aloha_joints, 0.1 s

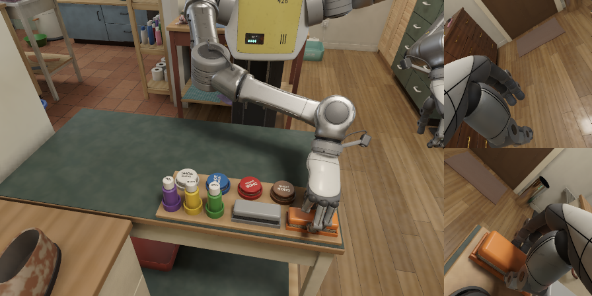R joints 78 11 -78 64 41 -80 81, 779 64 846, 0 -13 -99, 99 -15 2, 35, tips 14 26 134, 26 77 136, 7 77 135, -11 47 60. L joints 98 96 -122 131 41 -43 85, 565 401 922, 0 0 -100, -100 -9 0, 42, tips 14 -21 135, 25 -80 135, 7 -80 135, -12 -81 131. Torso joints 650. Base. Camera 1193 -137 1376, -78 -2 -63, -2 100 0
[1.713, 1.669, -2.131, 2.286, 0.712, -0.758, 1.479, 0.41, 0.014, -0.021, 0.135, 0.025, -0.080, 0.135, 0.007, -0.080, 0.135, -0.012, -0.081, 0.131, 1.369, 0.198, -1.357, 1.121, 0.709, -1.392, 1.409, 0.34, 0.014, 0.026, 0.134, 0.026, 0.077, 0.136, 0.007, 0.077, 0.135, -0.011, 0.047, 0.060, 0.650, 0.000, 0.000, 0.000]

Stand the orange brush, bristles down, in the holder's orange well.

[1.713, 1.669, -2.131, 2.286, 0.712, -0.758, 1.479, 0.41, 0.013, -0.021, 0.134, 0.025, -0.080, 0.135, 0.007, -0.080, 0.135, -0.012, -0.081, 0.131, 1.369, 0.199, -1.358, 1.121, 0.709, -1.391, 1.408, 0.41, 0.014, 0.022, 0.134, 0.026, 0.081, 0.136, 0.007, 0.081, 0.135, -0.011, 0.047, 0.060, 0.650, 0.000, 0.000, 0.000]
